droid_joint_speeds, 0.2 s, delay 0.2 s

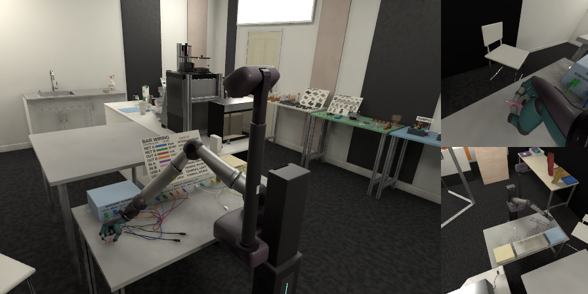R joints -25 65 30 80 120 0 -118, 470 524 24, -28 38 -88, 81 59 0, 1, tips 17 35 106, 19 56 108, 7 45 63, -10 42 57, -22 42 51. Torso joints 704. Base. Camera -656 796 901, 73 -59 -34, -62 -78 4

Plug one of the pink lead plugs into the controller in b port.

[0.55, 0.16, 0.67, 0.13, -0.11, -0.05, -0.09, 1.00, 0.000, 0.000, 0.000, 0.000, 0.000, 0.000, 0.000, 0.000, 0.000, 0.000, 0.000, 0.000, 0.000, 0.000, 0.000, 0.000, 0.000, 0.000, 0.00]
